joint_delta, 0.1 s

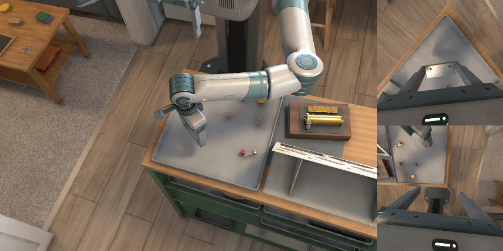R joints 111 11 -63 100 -62 115 -79, 442 11 1186, 0 0 -100, 0 -100 0, 128. L joints 95 28 -84 88 94 -98 29, 662 140 953, 0 0 -100, -51 -86 0, 96. Torso joints 610. Camera 1069 470 1955, -37 -31 -87, -43 89 -14

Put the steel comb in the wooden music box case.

R499500499501499499501500 L509555512573521486395493
